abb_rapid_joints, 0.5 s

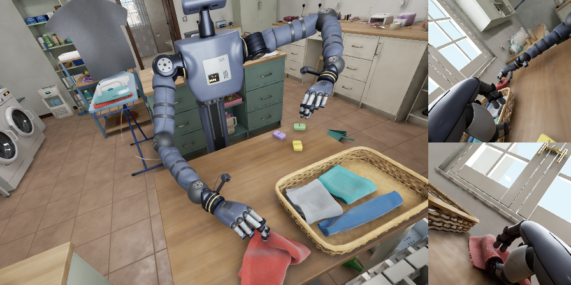R joints 38 22 -30 61 -63 15 96, 760 -159 35, 67 36 -65, 57 31 76, 21, tips 15 31 123, 23 67 125, 6 67 124, -10 41 65, -21 39 59. L joints 128 70 -145 115 -9 22 92, 489 202 164, 23 -41 -88, -41 78 -47, 30, tips 15 -25 124, 24 -69 125, 7 -69 125, -10 -40 66, -21 -39 59. Torso joints 702. Base. Camera 1017 -300 584, -78 19 -59, 34 93 -15
T_ROB_R: MoveAbsJ [37.5,21.5,-30.4,61.0,-63.0,14.9,96.2], vmax, fine, tool0;
T_ROB_R: g_MoveTo 21.3;
T_ROB_R: Set_thumb [15.4,30.7,123.0];
T_ROB_R: Set_index [23.4,66.9,124.7];
T_ROB_R: Set_middle [6.3,67.1,124.1];
T_ROB_R: Set_ring [-9.7,40.6,64.8];
T_ROB_R: Set_little [-21.0,39.2,58.5];
T_ROB_L: MoveAbsJ [127.6,70.4,-145.1,114.9,-8.9,21.7,92.0], vmax, fine, tool0;
T_ROB_L: g_MoveTo 29.8;
T_ROB_L: Set_thumb [14.8,-24.5,123.9];
T_ROB_L: Set_index [23.9,-69.3,125.1];
T_ROB_L: Set_middle [6.6,-69.4,125.1];
T_ROB_L: Set_ring [-10.0,-40.3,66.0];
T_ROB_L: Set_little [-21.3,-39.0,59.4];
Set_torso [701.7];
Set_base [0.0,0.0,0.0];

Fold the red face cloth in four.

T_ROB_R: MoveAbsJ [36.9,23.0,-31.4,63.0,-63.0,14.0,97.8], vmax, fine, tool0;
T_ROB_R: g_MoveTo 0.0;
T_ROB_R: Set_thumb [17.5,52.2,116.7];
T_ROB_R: Set_index [22.1,53.8,122.0];
T_ROB_R: Set_middle [5.6,53.9,121.1];
T_ROB_R: Set_ring [-9.6,40.5,59.3];
T_ROB_R: Set_little [-20.3,39.5,53.8];
T_ROB_L: g_MoveTo 29.9;
T_ROB_L: Set_thumb [14.9,-24.8,123.9];
T_ROB_L: Set_index [23.9,-68.9,125.1];
T_ROB_L: Set_middle [6.6,-68.8,125.0];
T_ROB_L: Set_ring [-10.0,-40.1,66.1];
T_ROB_L: Set_little [-21.1,-39.0,59.5];
